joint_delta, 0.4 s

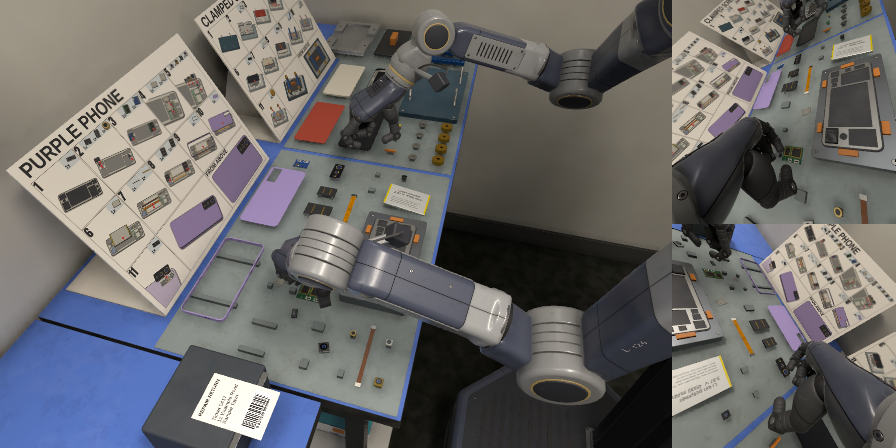R joints 57 44 -66 91 53 -71 -18, 531 -227 68, 0 0 -100, 84 55 0, 26, tips 16 18 106, 17 75 107, 6 44 75, -10 40 66, -21 39 60. L joints -9 27 14 85 24 -89 -52, 528 117 41, 0 0 -100, -62 78 0, 10, tips 17 -29 106, 18 -65 108, 6 -44 74, -10 -40 66, -21 -39 60. Torso joints 580. Base. Camera 346 537 636, 23 -67 -71, -95 -30 -3

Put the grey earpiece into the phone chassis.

R500500500500500500500499t500500500i500500500m500500500r499500500l500500500 L546553491397542469359505t500503500i500498500m500500500r500500499l500500500 B500500500
